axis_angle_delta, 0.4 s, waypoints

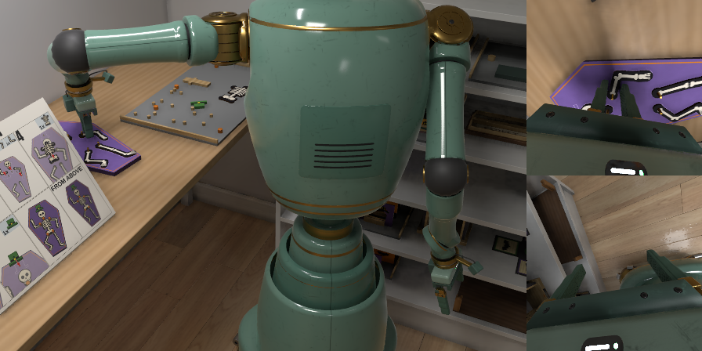R -29 -339 468, 0 -29 -96, -84 52 -16, 110. L 277 629 808, 6 2 -100, -89 -44 -6, 23. Base. Camera -1196 189 1648, 83 -2 -56, -3 -100 0

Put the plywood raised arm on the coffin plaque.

right position: 0.0 0.0 0.0; rotation: 0.03 -0.70 -0.71 0.4
left position: 0.4 -0.7 3.4; rotation: 0.41 -0.25 -0.88 0.1
base: 0.0 0.0 -0.1
